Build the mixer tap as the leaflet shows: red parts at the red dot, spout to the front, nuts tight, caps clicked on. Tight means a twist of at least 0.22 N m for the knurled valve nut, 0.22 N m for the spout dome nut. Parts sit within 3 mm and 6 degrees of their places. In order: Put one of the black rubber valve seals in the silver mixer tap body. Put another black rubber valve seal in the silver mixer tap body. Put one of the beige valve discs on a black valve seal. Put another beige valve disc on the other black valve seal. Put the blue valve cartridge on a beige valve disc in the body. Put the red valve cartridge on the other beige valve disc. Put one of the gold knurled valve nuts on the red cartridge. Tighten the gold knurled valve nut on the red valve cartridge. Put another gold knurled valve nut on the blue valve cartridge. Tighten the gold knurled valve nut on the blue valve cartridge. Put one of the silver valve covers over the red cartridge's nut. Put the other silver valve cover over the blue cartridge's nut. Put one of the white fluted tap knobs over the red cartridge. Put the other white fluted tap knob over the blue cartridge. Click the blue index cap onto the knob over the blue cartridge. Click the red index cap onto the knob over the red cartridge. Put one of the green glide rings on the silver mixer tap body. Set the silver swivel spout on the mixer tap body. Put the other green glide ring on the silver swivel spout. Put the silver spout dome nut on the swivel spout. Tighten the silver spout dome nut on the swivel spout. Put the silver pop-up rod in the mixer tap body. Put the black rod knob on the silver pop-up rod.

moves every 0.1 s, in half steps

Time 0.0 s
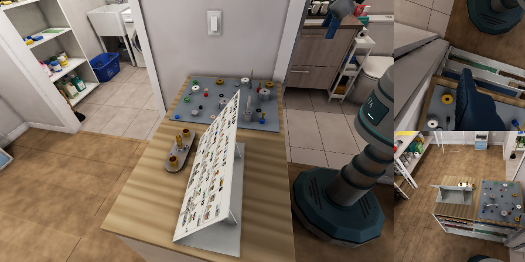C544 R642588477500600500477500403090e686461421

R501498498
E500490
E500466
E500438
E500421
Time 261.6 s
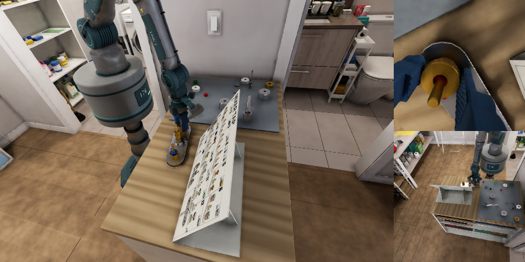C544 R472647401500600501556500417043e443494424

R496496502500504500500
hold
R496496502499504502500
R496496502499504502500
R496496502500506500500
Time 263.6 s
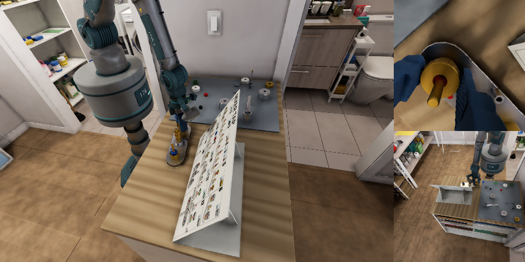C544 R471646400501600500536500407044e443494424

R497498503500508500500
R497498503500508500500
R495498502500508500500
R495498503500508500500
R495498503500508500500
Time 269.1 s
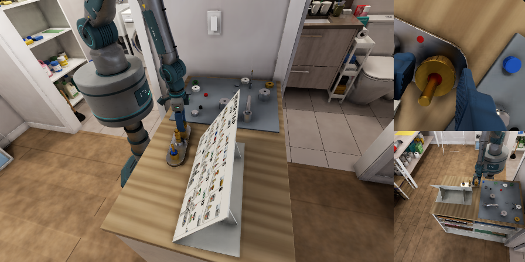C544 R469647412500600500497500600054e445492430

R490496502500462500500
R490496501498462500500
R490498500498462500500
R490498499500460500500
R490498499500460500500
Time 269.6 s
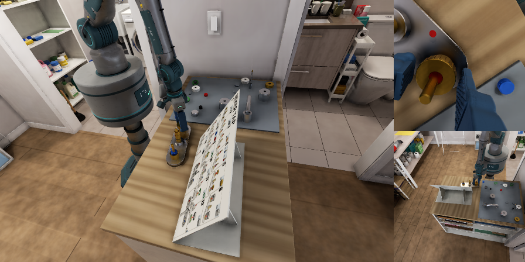C544 R467647412500600500462500592054e444491429

R488498497500462500500
R490498497500462500500
R490498497500462500500
R492498497500462500500
R493498497500462500500
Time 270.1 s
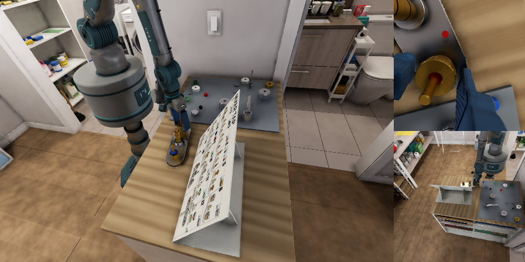C544 R464647411500600501432500573054e442491427

R493496496500460500500
R493496495500460500500
R493498495500462500500
R494498495500462500500
R496498493499462498500
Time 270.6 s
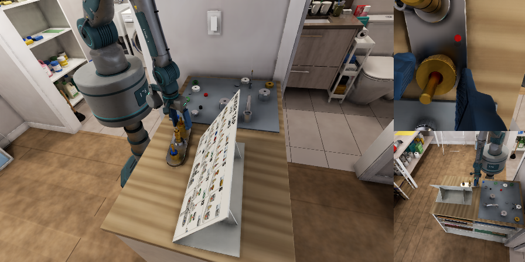C544 R463647409500600501410500544054e441491426

R496498493497460499500
R495498493498460501500
R496496493500462500500
R496496493500462500500
R497498492500462500500
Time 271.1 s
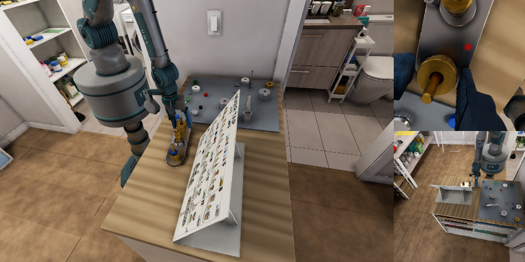C544 R462646406500600501400500509054e440491425

R499498494500462500500
R500498492500462500500
R500498492500460500500
R501498494500460500500
R503496495498462500500
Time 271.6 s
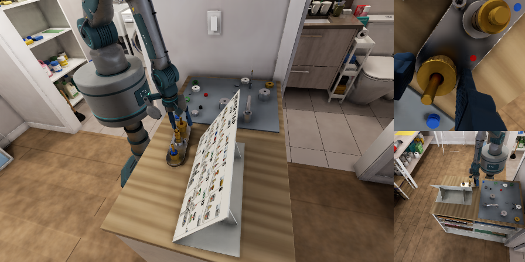C544 R463647404500600501403500477054e440492424

R504496495498464499500
R504496499500476500500
R504498502
hold
hold
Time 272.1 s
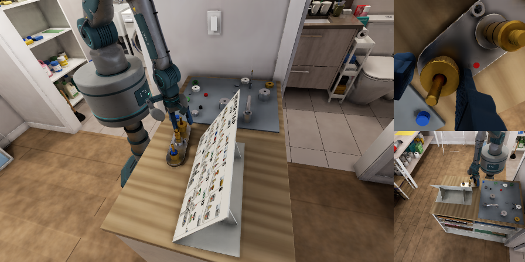C544 R464646403499600501410500457054e441492424

hold
R498496504498500499485
R500498504
R501498503
hold
hold
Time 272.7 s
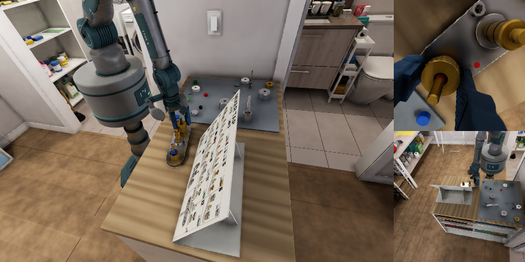C544 R464646403500600500410500457044e441492424

R499498502500502500494
hold
hold
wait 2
R500498504501516498500
R498498508500530500500
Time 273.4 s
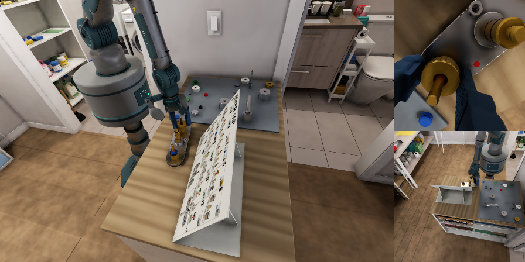C544 R464646403500600501407500463044e441492424

R497498512500538500500
R497498514500540500500
R498498514500538500500
R497498514500538500500
R498498514502540500500
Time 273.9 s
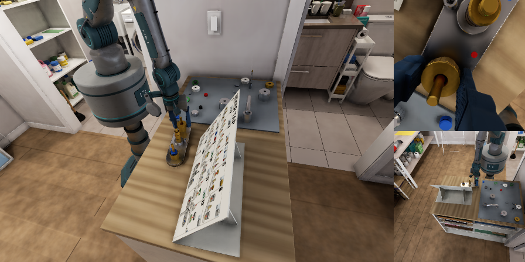C544 R464646405500600500400500497043e441491425

R499498512502540500500
R500498512500540500500
R501498512500540500500
R501498510500538500500
R502498510500538500500
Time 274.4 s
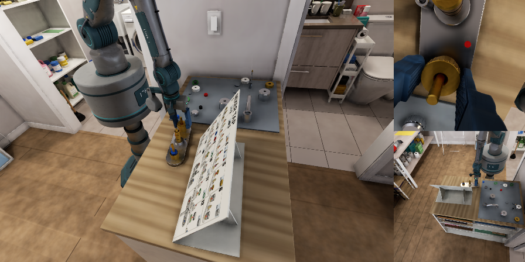C544 R464646407500600500405500531044e442491426

R503498510500538500500
R503498509500538500505
R503498512500538500505
R504498512500540500500
R504498510500540500500
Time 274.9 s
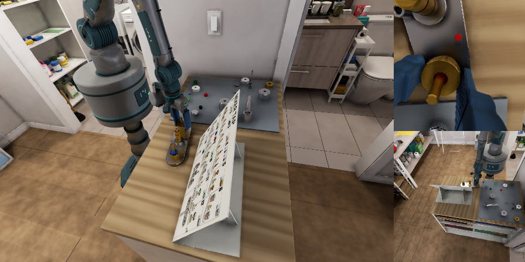C544 R465646409500600500419500558044e443491427

R503498508502538499500
R504498507502540499500
R504498507500540500500
R505498507500538500500
R505498507500538500500
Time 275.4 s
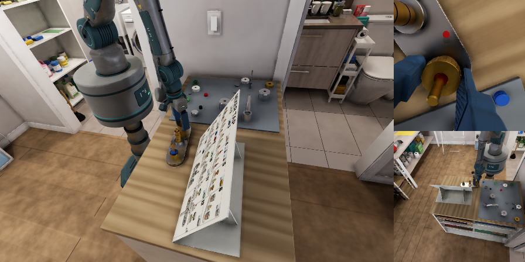C544 R467646410501600500446500584043e443491428

R506498506500538500500
R504498505500538500500
R504498504500538500500
R507498503500540500500
R508498503500540500500
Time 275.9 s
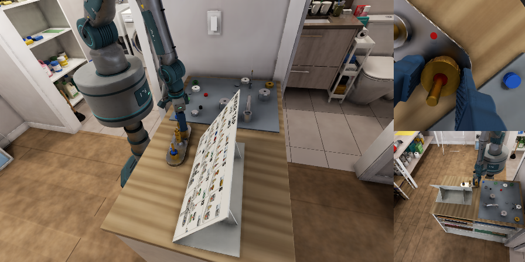C544 R469647411500600500479500598044e444492429

R508498502500538500500
R508498501500538500500
R508496501500536500500
R506496502500536498500
R506496500500538498500
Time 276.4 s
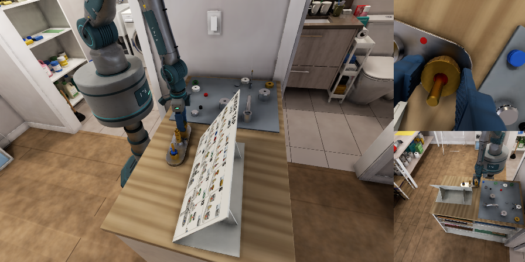C544 R470647411501600500512500599044e445492429

R506498500500540500500
R508498499500540500500
R508498498500538500500
R510498497499538498500
R507498497500538500500
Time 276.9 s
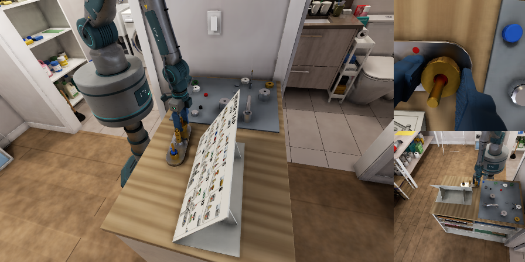C544 R472647410500600500546500589043e446493429

R507498497499538498500
R507498496500538500500
R507498496500538500500
R505498494499538498500
R505498493499538498500
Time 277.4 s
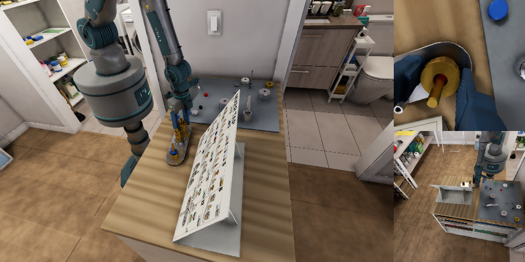C544 R474647410500600500570500571044e446493429

R504498493499538499500
R504498493499538499500
R503498492498538499500
R503498492500538500500
R501498494500538500500
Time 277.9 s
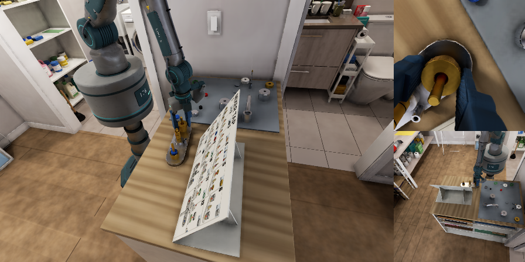C544 R475647408500600500592500540044e446494428

R501498494500538500500
R500498494498538499500
R498498493498540499500
R498498493500540500500
R497498493500538500500
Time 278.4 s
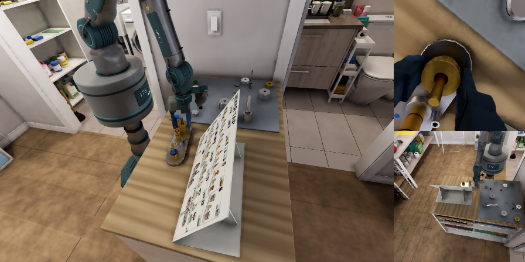C544 R475647406500600500600500506043e446494428

R497498494500538500500
R498498492498536500500
R498498492500538500500
R495498492500540500500
R495498493500540500500
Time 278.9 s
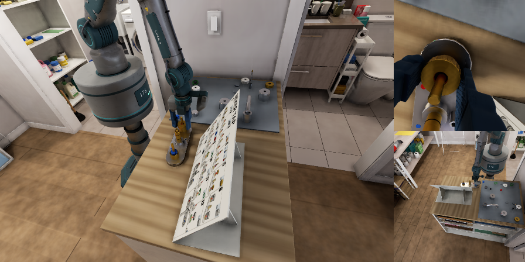C544 R475647403500600500596500473044e446494426

R494498493498538500500
R494498496498538501500
R494498496498538501500
R494498496500538500500
R495498496500536500500
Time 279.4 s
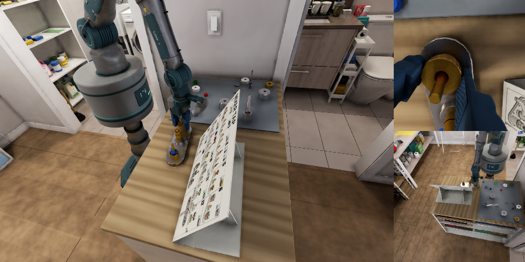C544 R474647402499600500581500442043e445495425

R493498497500538500500
R493498498500540500500
R492496497500540500500
R491496497500538500500
R491498498499538502500
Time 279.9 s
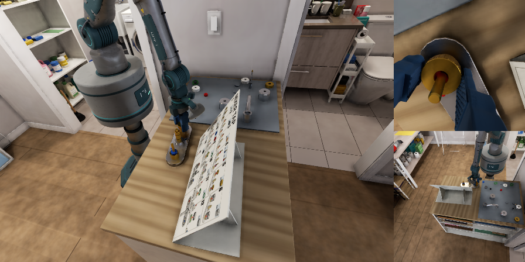C544 R472647400500600500557501418043e444494424

R492498497499538502500
R494498498498538499500
R492498498500538500500
R492496498500538500500
R492496499500536500500
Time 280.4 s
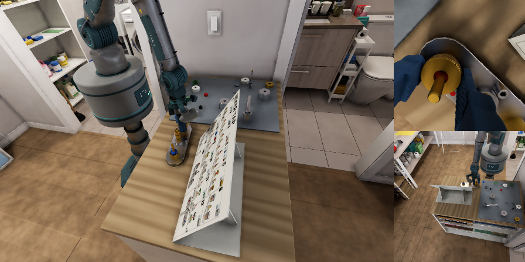C544 R471647400499600500529501404044e443494423

R496496501498528499500
R498496500500520500500
R498496500500514500500
R496496499500514500500
R498496500500512500500
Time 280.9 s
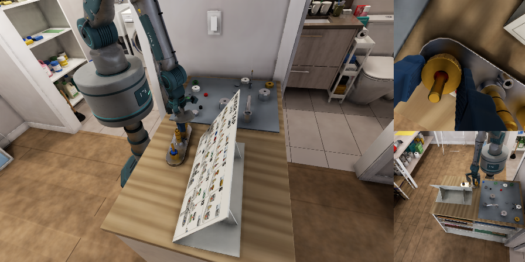C544 R469647400499600500511500401043e443494423

R498498500500514500500
R496498500500522500500
R492496500498532500500
R492496500498538500500
R492496500500536498500
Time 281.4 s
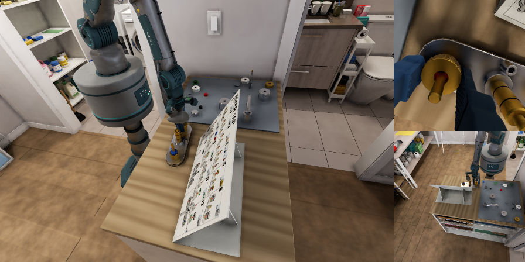C544 R468647400499600500485500401044e442494423

R494496501500524500500
hold
hold
hold
R500498498500500500490
hold
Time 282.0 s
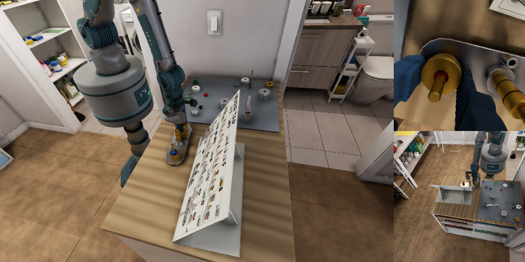C544 R468647400499600500478500402044e442494423

hold
hold
hold
R500498498500500498500
hold
hold
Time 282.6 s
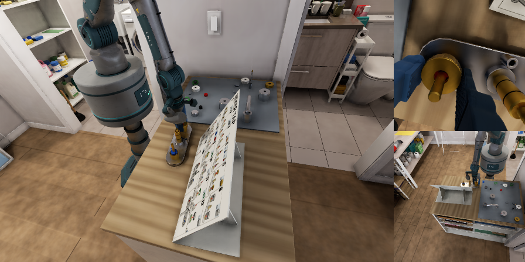C544 R468647400499600500478500402043e442494423

hold
R500498498500502500500
hold
R498498498500504500500
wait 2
R500498498
R500498498500504498500
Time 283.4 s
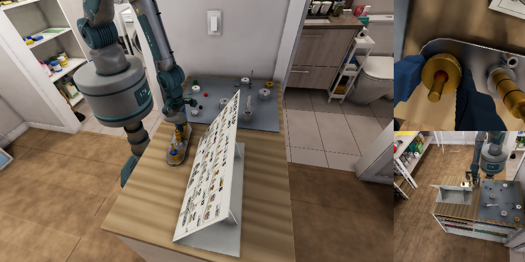C544 R468647400499600501476500403043e442494423

hold
hold
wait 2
R500498498498502500500
R500498498498504500500
hold
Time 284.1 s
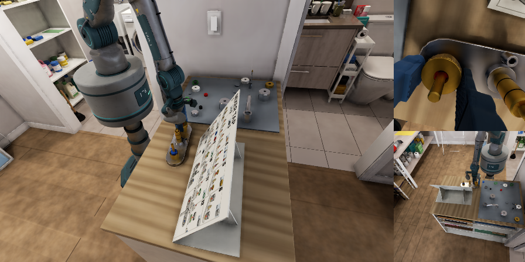C544 R468647400499600501474500403043e442494423

hold
R499498498500502500500
hold
hold
R498498499499504498500
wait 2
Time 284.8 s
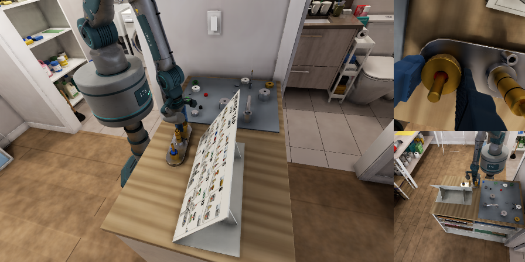C544 R467647400500600501473501404044e442493423

hold
R498498499498502501500
R498498499498504501500
hold
R498498499500504500500
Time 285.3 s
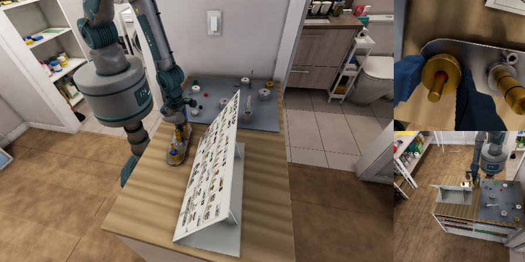C544 R467647401499600500471500404043e442493423

hold
hold
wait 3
R499496498498502501500
hold
R497496499499504498500
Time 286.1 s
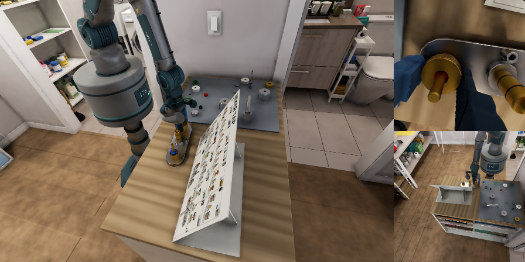C544 R467647401499600501469500405043e442494423

hold
hold
hold
R497496499500502500500
R497498499500504500500
R498498501
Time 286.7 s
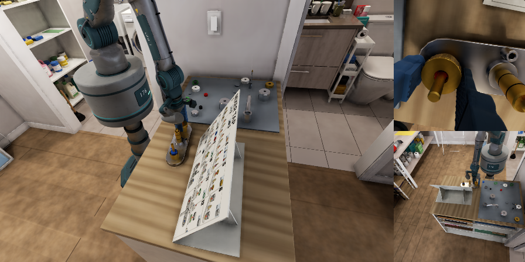C544 R467647401500600501467501406043e441493423

R498496501498504501500
R498496501498504501500
R498498501500504500500
R498498501500504500500
R498498501500504500500
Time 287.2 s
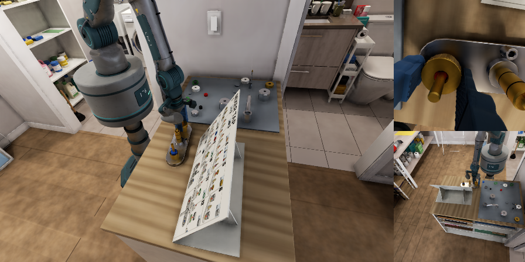C544 R467647401499600501465500406043e442493423

R498498501500504500500
R498498501500504500500
R498498501499504498500
R498498501499504498500
R498498501498504501500
